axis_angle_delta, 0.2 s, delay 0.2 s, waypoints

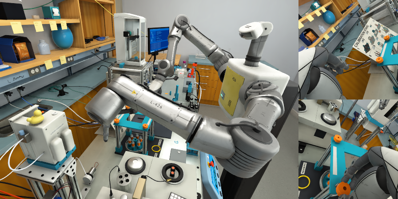R 535 -12 262, 0 -1 -100, 62 78 -1, 17, tips 16 34 134, 26 69 135, 7 66 134, -11 47 60. L 725 336 351, 13 -23 -96, -50 83 -26, 104, tips 9 10 133, 25 -112 135, 6 -113 135, -11 -113 131. Base. Camera 528 829 731, 4 -89 -46, -100 -6 3

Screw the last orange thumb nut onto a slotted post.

right position: 0.7 2.2 -0.6; rotation: 0.73 -0.11 0.67 0.6; gripper: 0.3; thumb: 0.1 2.0 -0.6; index: -0.2 -1.2 -0.4; middle: 0.0 -0.7 -0.4; ring: 0.0 0.0 0.0
left position: 0.0 -0.1 0.0; thumb: 0.0 0.0 0.0; index: 0.0 0.0 0.0; middle: 0.0 0.0 0.0
base: 0.0 0.0 0.0
